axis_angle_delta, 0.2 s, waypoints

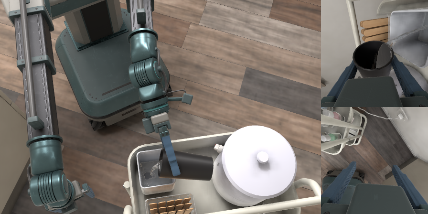R 718 -323 759, 0 0 -100, 0 -100 0, 80. L 772 -55 890, 88 -11 -45, -44 12 -89, 69. Camera 919 -165 1707, -34 17 -92, 44 90 0

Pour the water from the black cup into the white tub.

right position: 0.0 0.0 0.0; rotation: -0.66 -0.75 0.09 0.1
left position: 0.0 0.0 0.1; rotation: 0.95 -0.20 -0.23 1.0; gripper: 6.3
